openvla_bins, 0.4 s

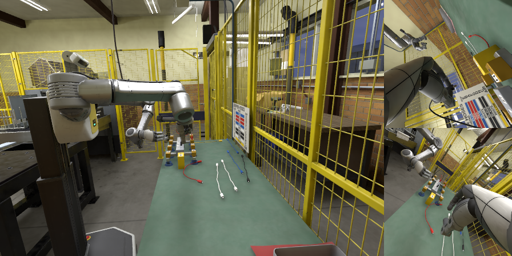R -36 51 874, 6 86 50, 3 -50 86, 12, tips 16 31 122, 18 71 124, 7 47 80, -11 43 72. L -155 58 1244, 93 -5 37, -37 -8 92, 4, tips 16 -31 122, 20 -54 123, 7 -48 68, -11 -47 60. Base. Camera 1369, -4 -97 -22

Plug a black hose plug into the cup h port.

128 128 128 128 128 128 30 128 128 128 128 128 128 128 128 128 128 128 128 130 171 139 135 132 124 0 128 128 128 128 128 128 128 128 128 128 128 128 128 128 128
